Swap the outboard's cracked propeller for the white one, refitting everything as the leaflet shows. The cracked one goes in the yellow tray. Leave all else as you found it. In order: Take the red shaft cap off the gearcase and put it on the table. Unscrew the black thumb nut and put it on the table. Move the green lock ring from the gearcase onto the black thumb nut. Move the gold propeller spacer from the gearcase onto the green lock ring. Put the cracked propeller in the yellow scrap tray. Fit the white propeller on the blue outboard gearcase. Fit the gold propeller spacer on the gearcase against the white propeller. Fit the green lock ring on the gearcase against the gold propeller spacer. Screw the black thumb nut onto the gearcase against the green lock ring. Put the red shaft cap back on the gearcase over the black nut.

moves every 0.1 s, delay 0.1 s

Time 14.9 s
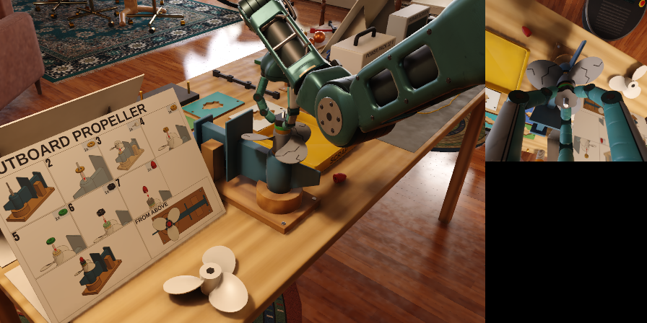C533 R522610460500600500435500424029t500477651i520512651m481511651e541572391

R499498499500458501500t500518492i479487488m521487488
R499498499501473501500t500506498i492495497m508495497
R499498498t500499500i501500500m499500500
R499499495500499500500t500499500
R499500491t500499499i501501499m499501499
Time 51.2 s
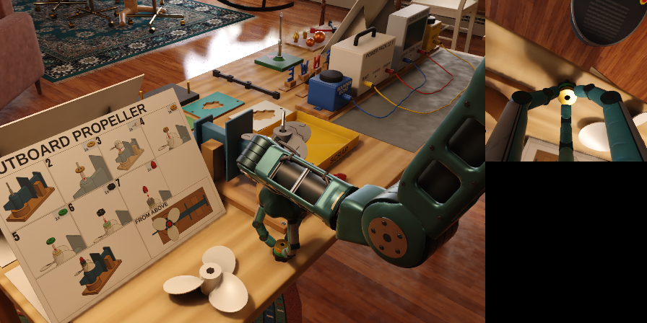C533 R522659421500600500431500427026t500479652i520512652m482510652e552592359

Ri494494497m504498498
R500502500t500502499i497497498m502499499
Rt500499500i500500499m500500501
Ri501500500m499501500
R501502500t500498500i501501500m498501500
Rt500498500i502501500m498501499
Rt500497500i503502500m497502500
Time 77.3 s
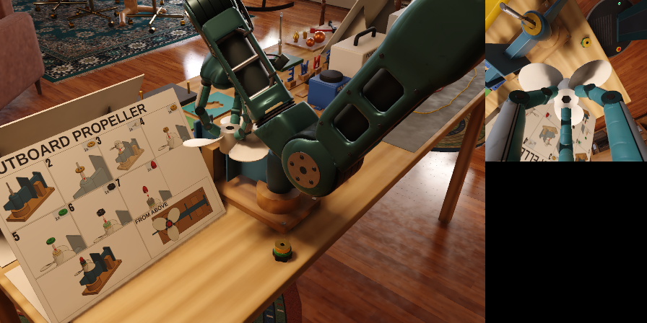C533 R496601438500600500468500405030t500477652i520512651m479512652e529585384

R522472538501503500500
R527479535501505500500
R533488528501509500500
R537497522500512500500
R535503515500512500500
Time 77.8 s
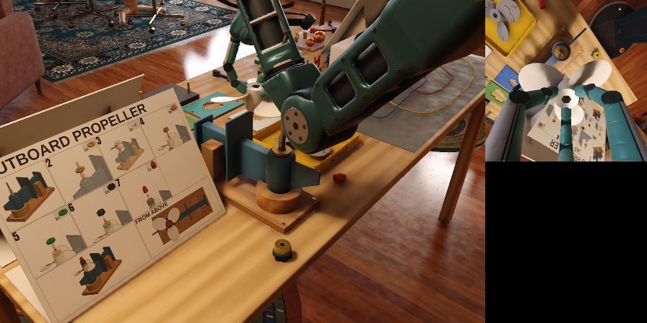C533 R510590456500600500459500409030t500477652i520512651m479512652e529578399

R530506510500511499500
R522505505501508499500
R515504503501506500500
hold
R502500500i477485486m524485485
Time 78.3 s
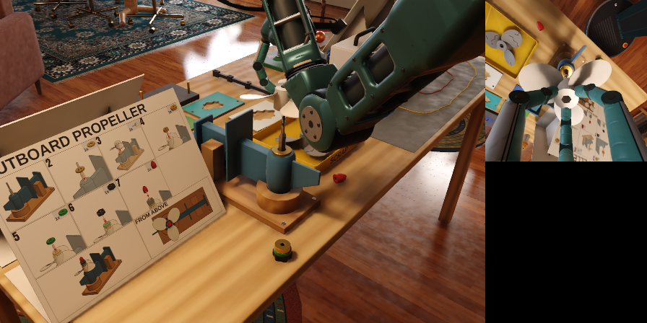C533 R522593460500600500445500417030t500477652i520512651m479512652e536579402

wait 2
Ri477485486m524485486
hold
Ri477485486m524485486
Ri477485486m523485486
Ri477485486m523485486
Ri477485486m523485486
R500500500i477485486m523485486
Ri477485486m523485486
Ri477485486m523485486
Ri477485486m523485486
Ri477485486m523485486
Ri477485486m523485486
R500500499i477485486m523485486
R499501499i477485486m523485486
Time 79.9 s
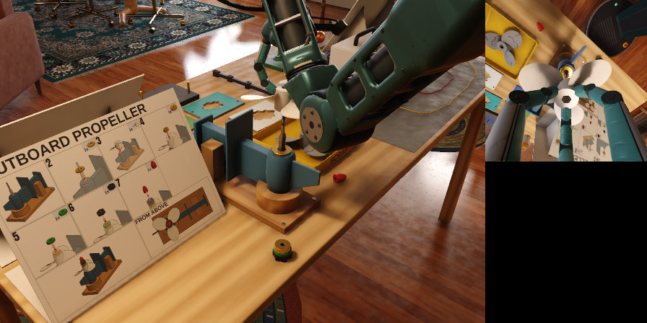C533 R522593460500600500445500417030t500477652i520512651m479512652e536579401

R499502500499501499500i477485486m523485486
R500504500499502499500i477485486m523485486
R500505500500503500500i477485486m523485486
R500505499500503500500i477485486m523485486
R500504500500503500500i477485486m523485486
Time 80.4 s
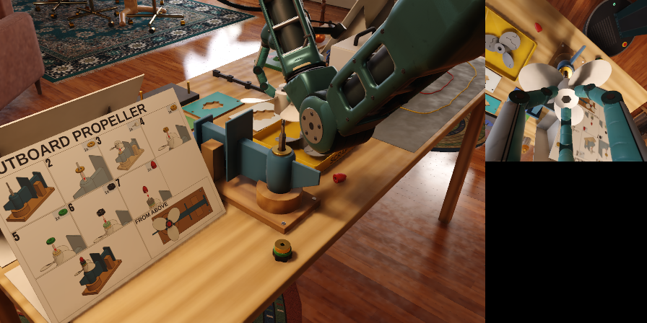C533 R522595460500600500443500418030t500477652i520512651m479512652e536580401

R501505500500503500500i477485486m523485486
R501505500501503500500i477485486m523485486
R500505500501503500500i477485486m523484486
R500505499500503500500i477485486m523484486
R500505499i477485486m523484486
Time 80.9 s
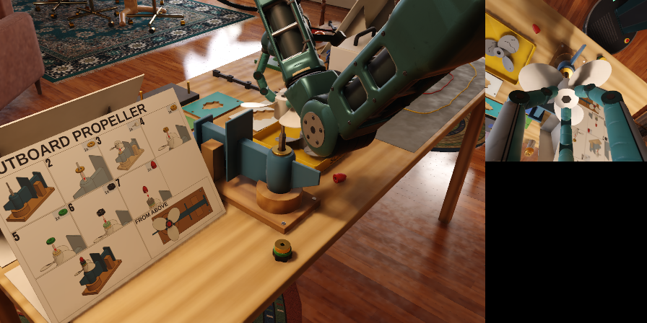C533 R522598460500600500438501421030t500477652i520512651m479512652e537580400

R500505499500503500500i477485486m523484486
R500505500500503500500i477485486m523484486
R500505500500503500500i477485486m523484486
R501505500500503500500i477485486m523484486
R501505499500503500500i477485486m523484486
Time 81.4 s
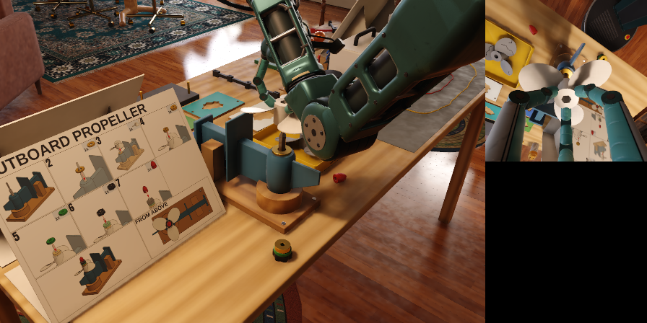C533 R522601460500600500434500424030t500477652i520512651m479512652e537581399

R500504499500503500500i477484486m523484486
R500504500500503500500i477484486m523484486
R500505500500503500500i477484486m523484486
R500505500500503500500i478484486m523484486
R500505500500503500500i478484486m523484486
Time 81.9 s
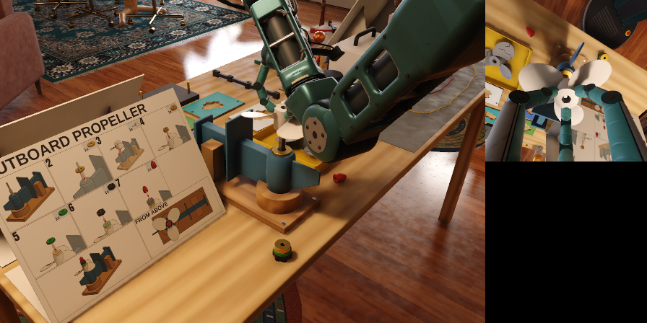C533 R522604460501600500430500428030t500477652i520512651m479512652e537582398

R500505500i478484486m523484486
R500505499i478484486m523484486
R500505499i478484486m523484486
R500505500i478484486m523484486
R500505500i478484486m523484486
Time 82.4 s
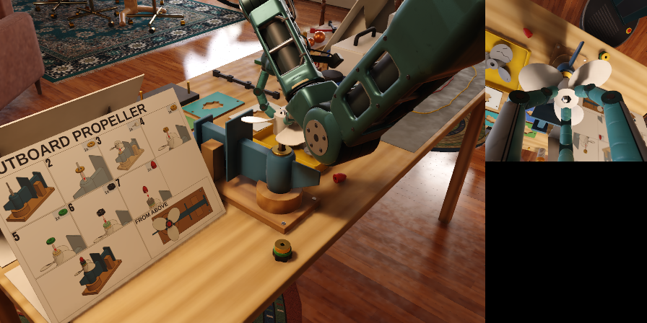C533 R522607460501600500428500430030t500477652i520512651m479512652e538582397

R500505500i478484486m523484486
R500505500i478484486m523484486
R500506499i478484486m523484486
R500505499i478484486m523484486
R500505499i478484486m523484486
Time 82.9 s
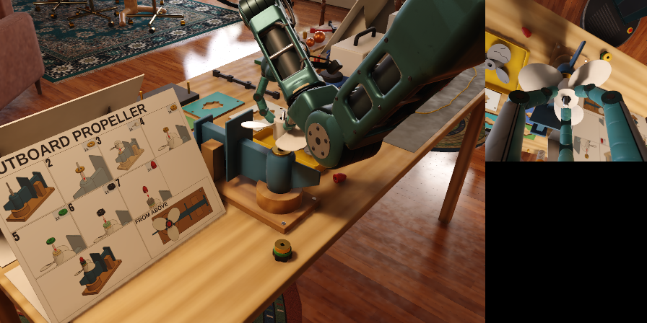C533 R522611460501600500428500430030t500477652i520512651m479512652e538583396

R500505499i478484486m523484486
R500505499i478484486m523484486
R500505499i478484486m523484486
R500505499i478484486m523484486
R500505499i478484486m523484486
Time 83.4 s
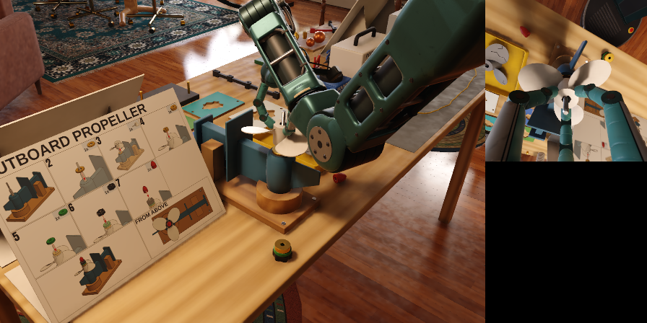C533 R522614460501600500428500430030t500477652i520512651m479512652e539584395

R500505499i478484486m523484486
R500506499i478484486m523484486
R500505499i478484486m523484486
R500505499i478484486m523484486
R500503499i478484486m523484486
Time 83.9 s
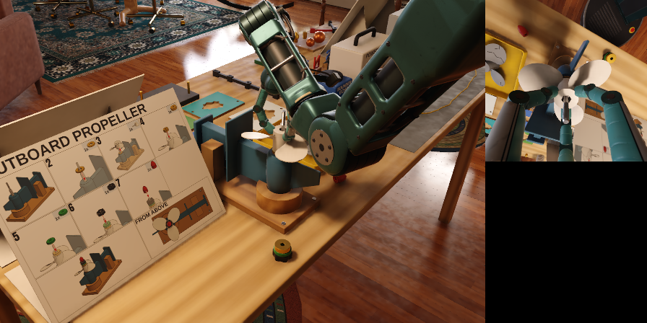C533 R522617460501600500428500430030t500477652i520512651m479512652e539584394

Ri478484486m523484485
Ri478484486m523483485
Ri478484486m523483485
R500501499t500518491i480485488m520485487
Rt500508497i491493496m510493496
Rt500499500i500500501m500500501
Rt500499500i501501500m499500500
Rt500499500i501501500m499501500
R500497500t500499499i502501499m499501499
R500490500t500497500i503502500m497502500
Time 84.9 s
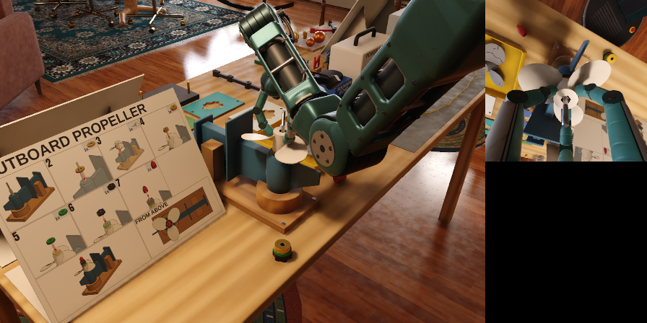C533 R522618460501600500428500430035t500474652i522513652m477513652e539584394

R500478500t500490500i507504500m492505500
R499467500i507504501m493504501
R500466500t500494500m495503500
R501471499500499500500
R504483491500497500500
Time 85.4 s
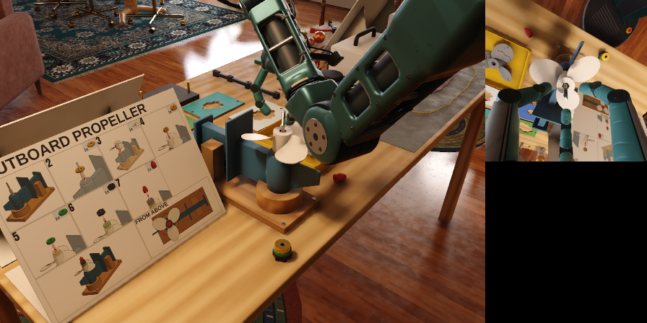C533 R522605460500600500429500430053t500465652i529517652m470517652e537582398

R508496482500494500500i501501500
R513509469499492500500
R515515457499492500500
R514520449500494500500
R511523448500497500500
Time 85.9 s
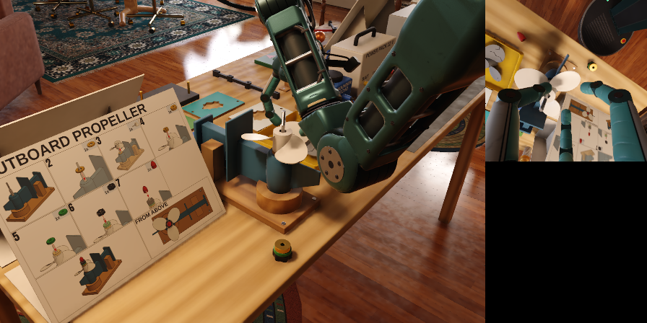C533 R528606445500600500437500422054t500465652i530518652m469518652e542588389

R505529454
R497535462499502500500
R491543472499504500500
R487549481499505500500
R485552486500504500500
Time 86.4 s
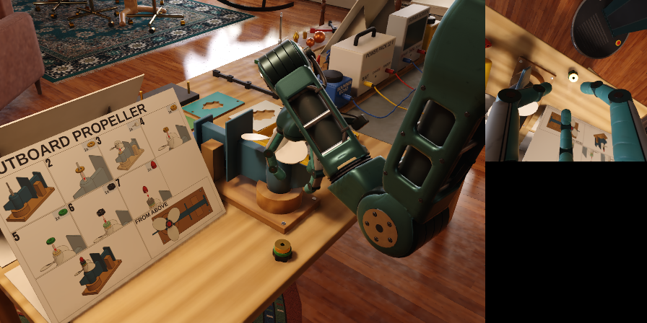C533 R528624425500600500435500424054t500465652i531518652m469518652e553595366

R485552489500504500500
R489546492500503500500
R493539495500502501500
R496530498500501501500
R499520499
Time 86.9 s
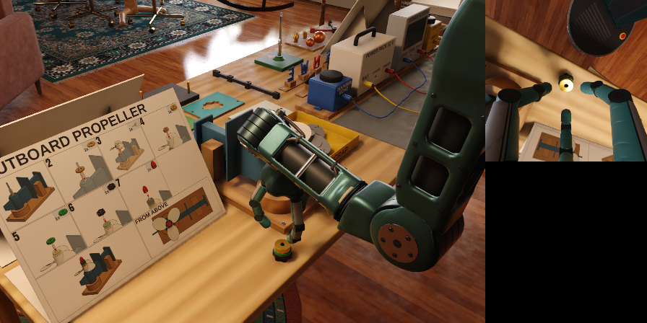C533 R522649420500600500431500427054t500465652i531518652m469518652e556596361

R500511500
hold
hold
hold
hold
R500504501
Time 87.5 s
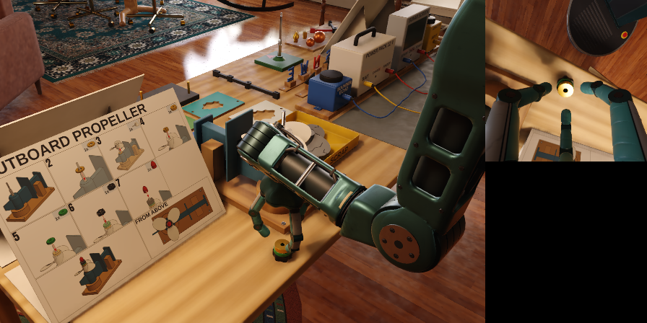C533 R522653420500600500431500427054t500465652i531518652m469518652e556596361

R500509501
R500512501
R500513500t500502500i498499500m502499500
R500511500t500507500i493496500m507496500
R500507500t500511500i490494500m510494500
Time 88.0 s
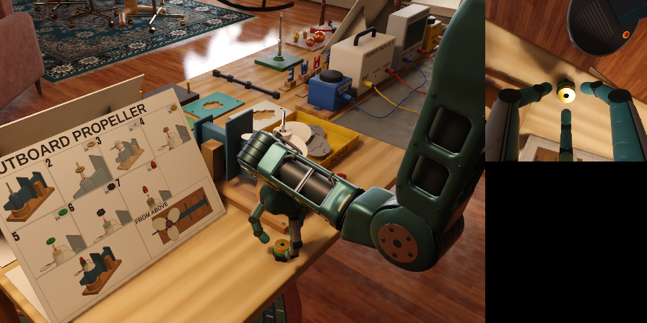C533 R522658420500600500431500428052t500466652i530517652m470517652e556596361

R500503501t500511500i490494500m510494500
Rt500511500i489494500m510494500
Rt500501500i497498499m502499499
Rt500504498i493496496m506496497
Rt500508496i488493493m512493494
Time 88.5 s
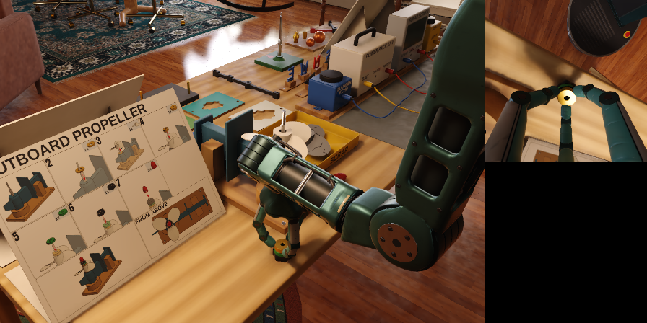C533 R522659420500600500431500427028t500478652i519511653m480511652e556596361

Rt500511495i486492493m514492493
hold
R500496499t500509496
R500490499
R500483500
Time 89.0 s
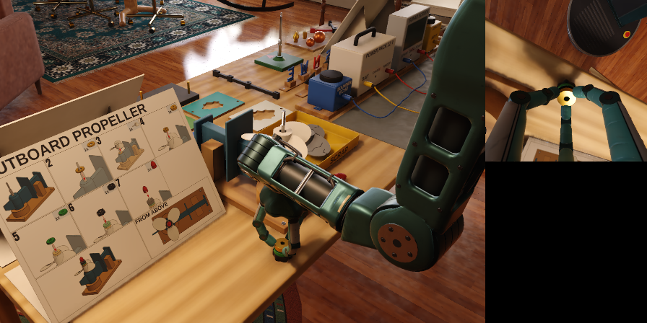C533 R522658420500600500431500428025t500479651i518510651m481511651e556596361

R500477501
R502471501
R504465502500499500500
R508458504500497500500
R510452506500496500500
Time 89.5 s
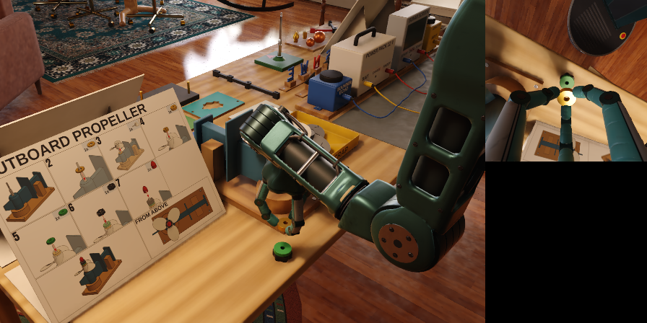C533 R523643421500600500432500427025t500479651i518510651m482511651e556596361

R511449509500496500500
R511447513500495500500
R510449521499494499500
R508452529499493499500
R503459538500494499500
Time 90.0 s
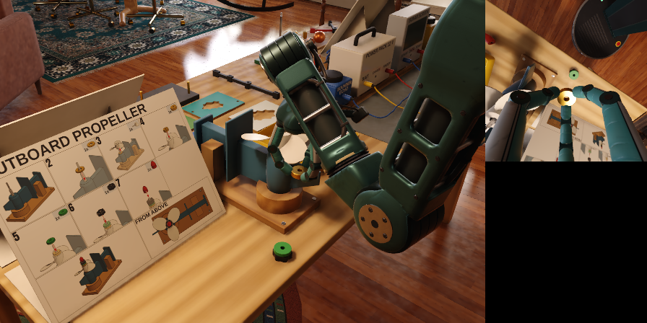C533 R529616428500600500439500421025t500479651i518510651m481511651e552595368

R498466543500496500500
R493472546
R489477546
R488487540501502499500
R488495533501503500500
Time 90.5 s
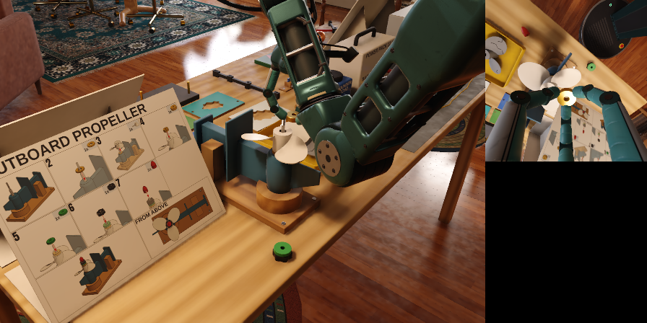C533 R526601451500600499443499418025t500479651i518510651m481511651e541586391

R490501523
R493504514501501500500
R497503506
R499501502
hold
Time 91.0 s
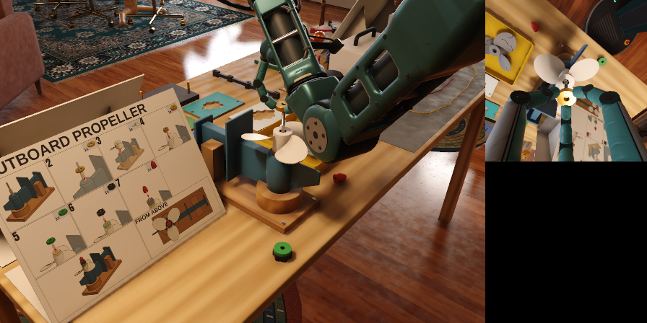C533 R522602460501600500441500419025t500479651i518510651m481511651e537582398

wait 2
R501500500
R502501500
R502502501
R501503500
hold
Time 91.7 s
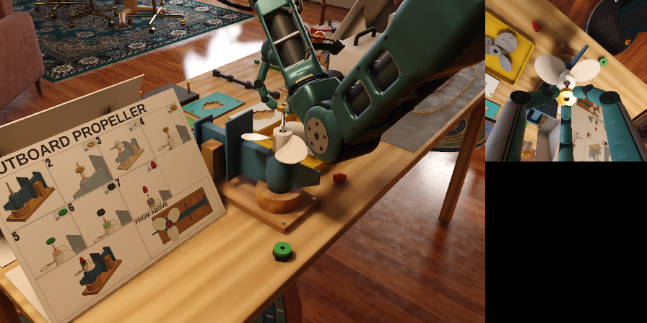C533 R522602460500600500441501419025t500479651i518510651m481511651e538582398

R500502500
R500502500
R500503500
R500503500
R500502500
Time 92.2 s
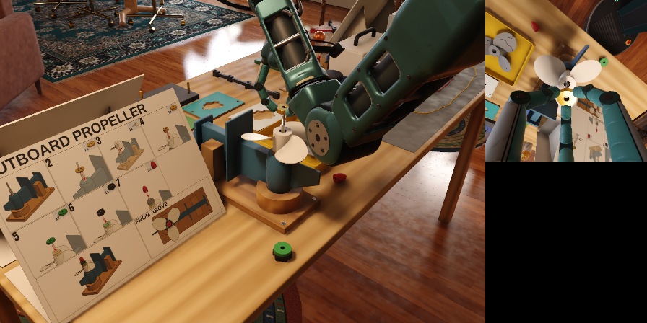C533 R522604460500600500441501419025t500479651i518510651m481511651e538582397

R500503499
R500504500
R500505500
R500506500
R500506500
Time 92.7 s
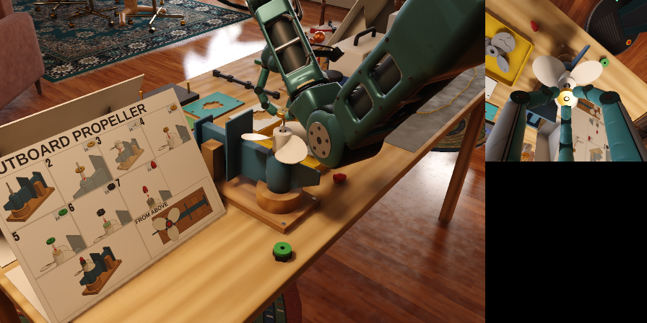C533 R522606460500600500441500419025t500479651i518510651m481511651e539583397

R500505500
R500505500
R500506500
R500506500
R500506499
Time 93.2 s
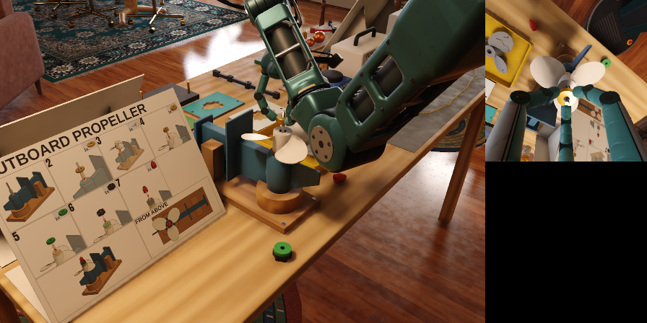C533 R522609460500600500441500419025t500479651i518510651m481511651e539584395

R500506499
R500506500
R500505501i488493494m513491493
R500505500
R500506500
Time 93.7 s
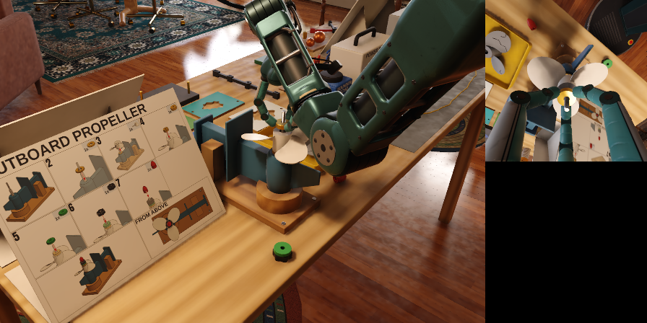C533 R522612460500600500441500419025t500479651i518510651m481511651e540584394

R500506500
R500506500
R500504500
R500500500
hold
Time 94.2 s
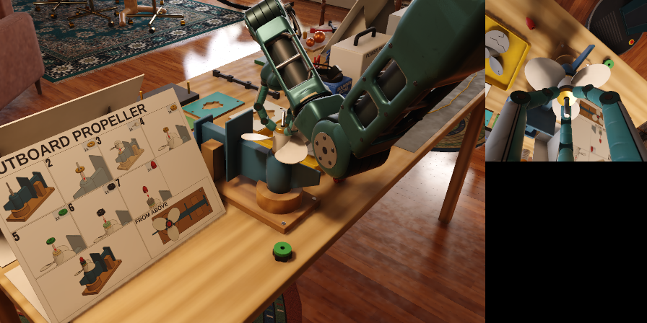C533 R522615460500600500441501419025t500479651i518510651m481511651e540585393

hold
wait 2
Ri488493495m513491493
Ri489494495m512491493
R500501500t500504498i495497498m506496497
Rt500499500i499500500m500500501
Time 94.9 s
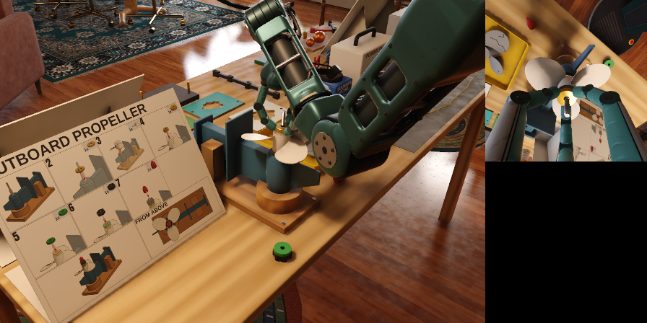C533 R522614460500600500441500419025t500479651i518510651m482511651e540585394

Ri501500500m499500500
Rt500498500i502501500m499501500
Rt500498500i502501500m499501499
Rt500497500i503502500m497501500
Rt500491500i509505500m492505500
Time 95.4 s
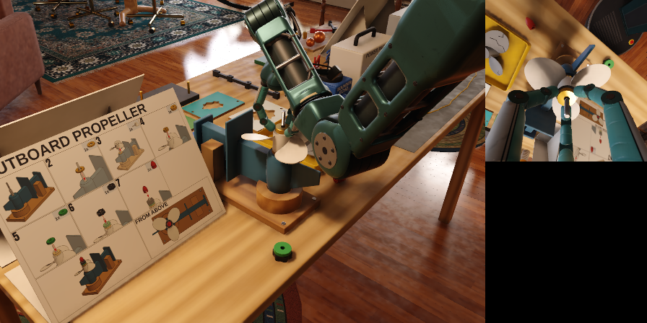C533 R522615460500600500441500419031t500476651i520512652m479512652e540585393

R500500499t500490501i509505501m491505501
Rt500492501i508504501
Rt500496501
Rt500498500m498501500
hold
Rt500499500
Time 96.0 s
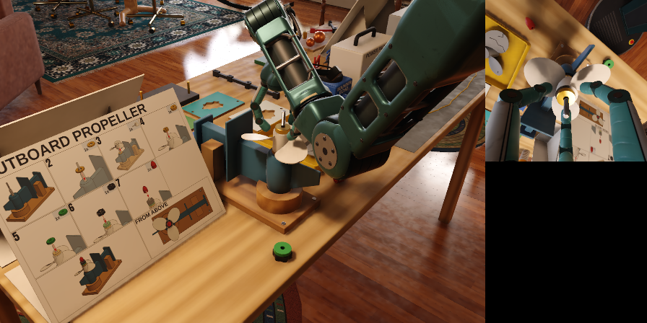C533 R522615460500600500441500419053t500465652i530517652m470517653e540585393

hold
R500496500
R500489500
R500480500
R500472500
R501471498
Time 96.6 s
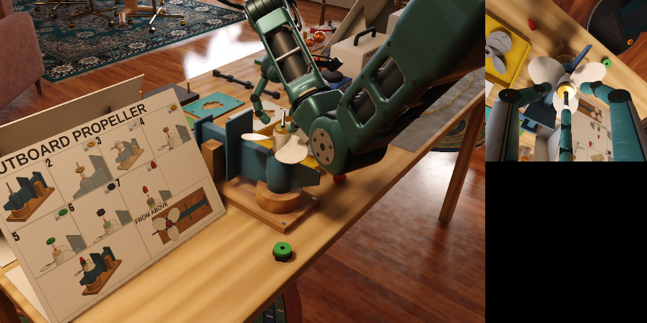C533 R522609460500600501441501419053t500465652i530517653m470518652e540584395

R502477495499500500500
R505489485
R508501473
R511511460500499500500
R513517452
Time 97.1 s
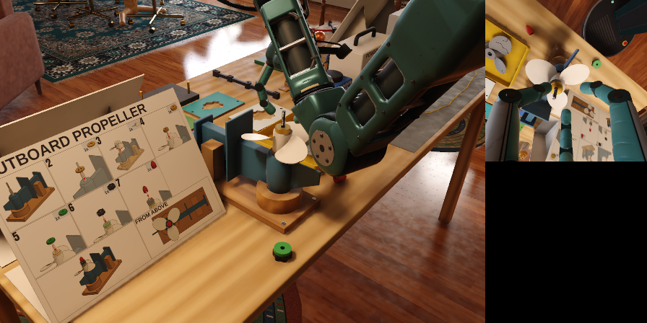C533 R525602452500600500441500419053t500465652i530517653m470518652e539584394

R511522449500501500500
R507527452499503500500
R501534458499504500500
R495540467499505500500
R490545477499506500500
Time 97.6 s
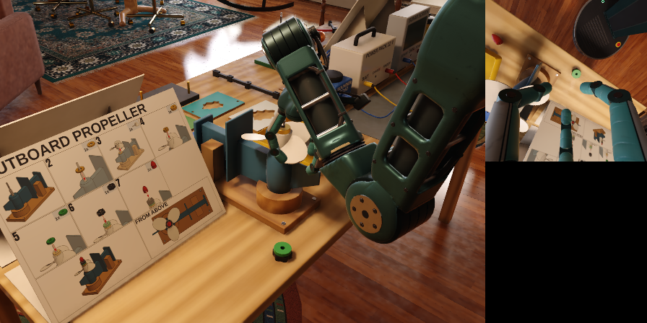C533 R529617428500600500438500422053t500465652i530517653m470518652e550594371

R487551484499505500500
R487553490500504500500
R488553493500503500500
R490547495500503501500
R494540497
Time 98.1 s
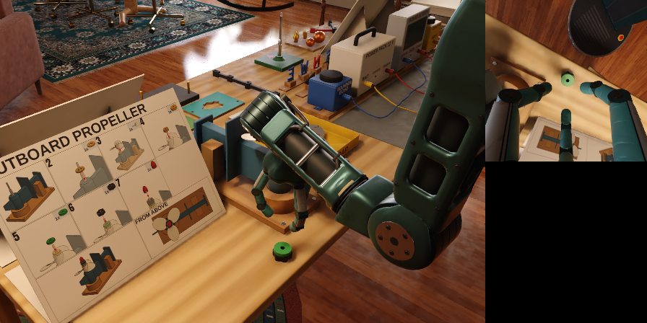C533 R523643421501600500432500427053t500465652i530517653m470518652e556596362

R497530498
R499520499
R500511499
R501504500
hold
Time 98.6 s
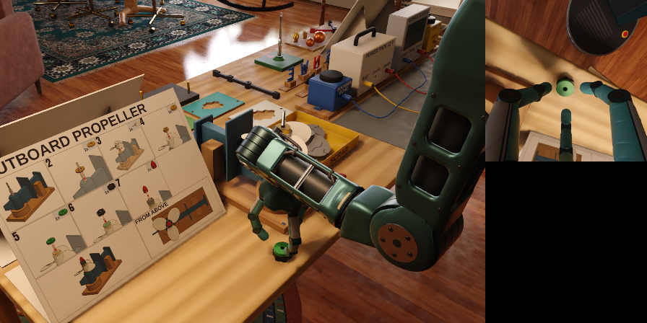C533 R521655420500600500431500428053t500465652i530517653m470518652e556596361

R500500500
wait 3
R501504501
R502509501
R501512501
R500513500t500502500i497499500m502499500
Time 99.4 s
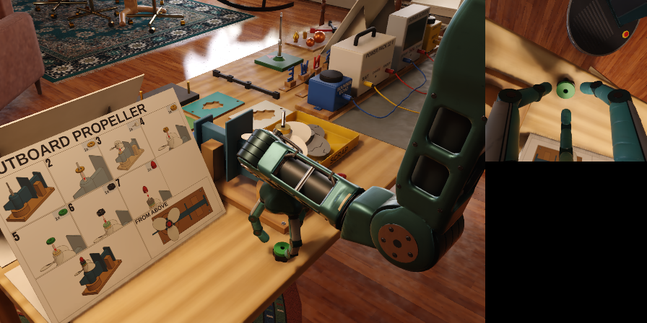C533 R522657420500600500431500428053t500465652i530517653m470518652e556596361

R500511500t500508500i493496500m507496500
R500508500t500512500i490494500m510494500
R500504500t500512500i489494500m510494500
Rt500501499i498499499m502499499
Rt500504498i494496497m506496497
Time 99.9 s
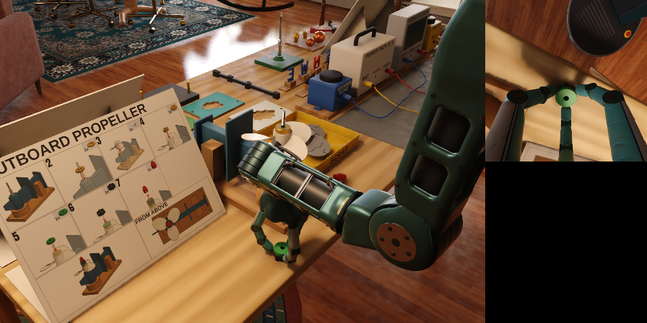C533 R522662420500600500431500428033t500476652i522512653m478513653e556596361

Rt500508497i489494495m511494495
Rt500511496i486492494m514492494
hold
R500499500
R501495500t500508497
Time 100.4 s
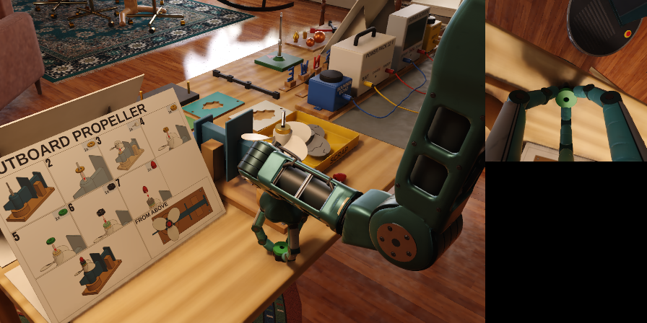C533 R522662420500600500431500428029t500478651i519511652m479512652e556596361

R501490500
R501483500
R501476500
R502469500
R504462501500499499500
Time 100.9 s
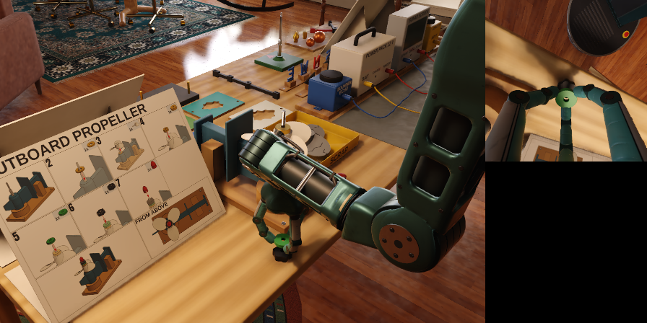C533 R522655420500600500431500428029t500478651i519511652m479512652e557596361

R508456504500497499500
R511452506500496500500
R512449509500496500500
R512447512500496500500
R511448519500495500500
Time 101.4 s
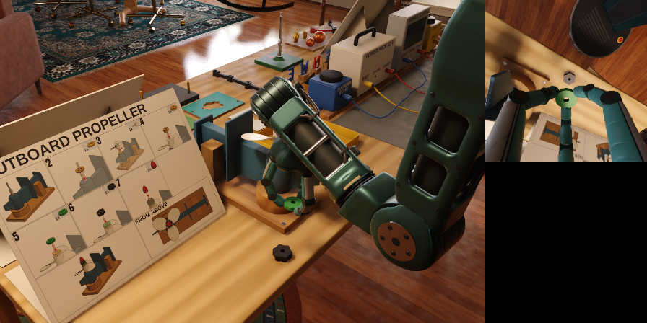C533 R526632423500600500435500424029t500478651i519511652m479512652e556596362

R508451527499494499500
R503457536499494499500
R497463543500495499500
R492471547
R489477546500500500500
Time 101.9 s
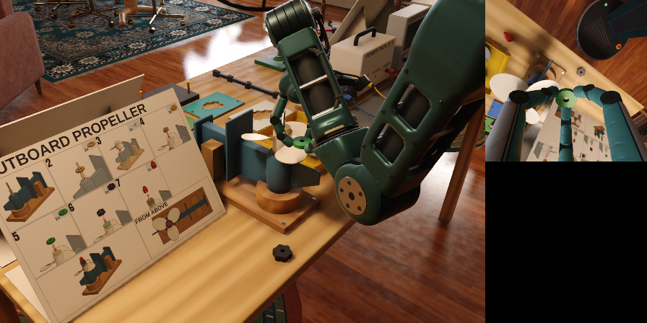C533 R529607438500600500442500418029t500478651i519511652m479512652e546591380

R488486541
R488494535501502500500i488494495
R491501525501502500500i488494495m514493494
R494504516501502500500i487494495
R497503508i487494494
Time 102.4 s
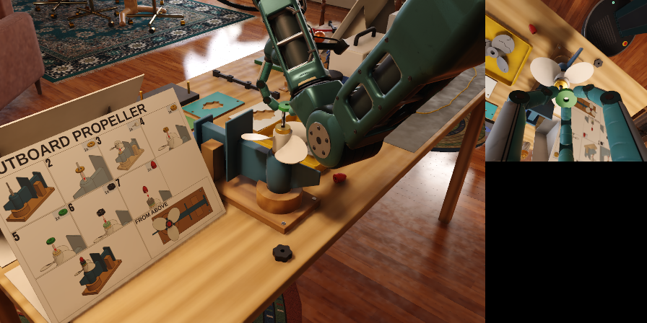C533 R523601458500600499441500419029t500478651i519511652m479512652e538582397

Ri487494494
R500500500i487495494
Ri487495494
Ri487495494
Ri487495494
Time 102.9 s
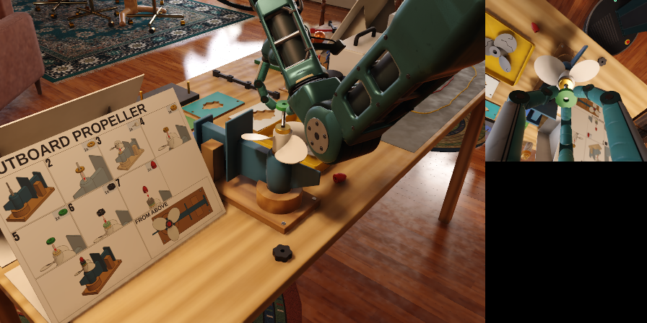C533 R523602460500600500440500420029t500478651i519511652m479512652e538582398

Ri487495494
Ri487495494
Ri487495494
R500501499i487495495
R500502499i487495495
R500503499i487495494
R500503500i487495494
R500503500i487495494
R500503500i487495494m514493494
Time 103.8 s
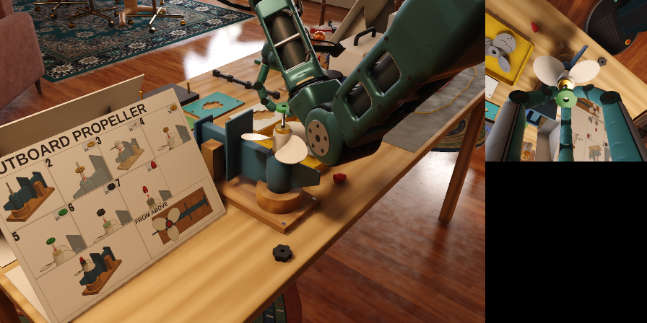C533 R523603460500600500440500420029t500478651i519511652m479512652e538582397

R500503500i487495494m514493494
R500503500500500501500i487495494m514493494
R500502500i487496494m514493494
R500503500i487496494m514493494
R500504500i487496494m514493494
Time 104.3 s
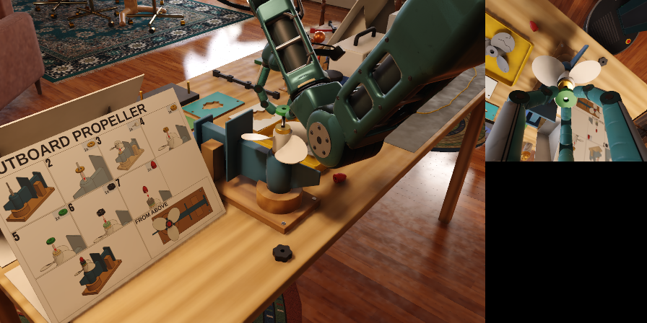C533 R523605460500600500440500420029t500478651i519511652m479512652e539583397

R500505500i487496495m514493494
R500505500i487496495m514493494
R500506500i487496495m514493494
R500506500i487496494m514493494
R500506500i487496494m514493494
